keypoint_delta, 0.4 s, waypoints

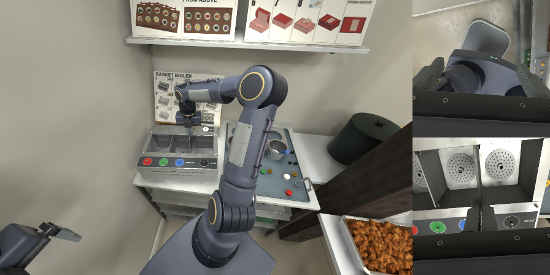R -78 533 504, 0 100 -4, 100 0 -3, 2. L -311 383 -3, 0 100 0, 40 0 92, 110. Base. Head -47 48. Camera 765, 0 75 67, 100 0 0

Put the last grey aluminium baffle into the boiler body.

R500508491505501510496501510 L500500500 B500500500
